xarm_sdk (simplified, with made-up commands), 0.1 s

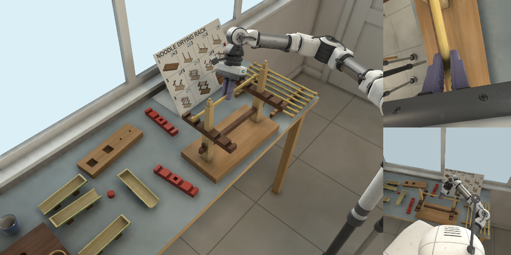R 665 375 225, -35 34 -87, 92 28 -26, 11. Base. Camera -162 963 1100, 61 -32 -72, -47 -88 0
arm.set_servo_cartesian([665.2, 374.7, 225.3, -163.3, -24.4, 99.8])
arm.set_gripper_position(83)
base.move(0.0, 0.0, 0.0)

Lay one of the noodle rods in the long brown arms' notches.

arm.set_servo_cartesian([665.3, 374.6, 219.7, -163.4, -24.3, 99.9])
arm.set_gripper_position(0)
base.move(-0.1, 0.1, 0.0)
